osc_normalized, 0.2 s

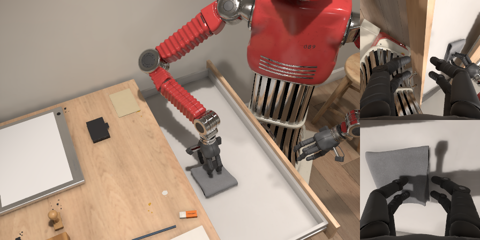R 441 -196 560, 9 9 -99, -70 -70 -13, 47, tips 18 -31 147, 18 32 146, -18 31 147, -18 -31 146. L 327 137 638, 16 -57 -81, 60 -60 53, 40, tips 18 28 146, 18 -28 146, -18 -28 146, -18 28 147. Camera 1215 30 1793, -59 -26 -76, -35 93 -4

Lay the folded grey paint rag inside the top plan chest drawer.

[-0.015, -0.014, 0.116, 0.000, 0.000, 0.000, 0.26, 0.000, 0.000, 0.000, 0.000, 0.000, 0.000, 0.000, 0.000, 0.000, 0.000, 0.000, 0.000, 0.000, 0.000, 0.000, 0.000, 0.000, 0.000, 0.37, 0.000, 0.000, 0.000, 0.000, 0.000, 0.000, 0.000, 0.000, 0.000, 0.000, 0.000, 0.000]
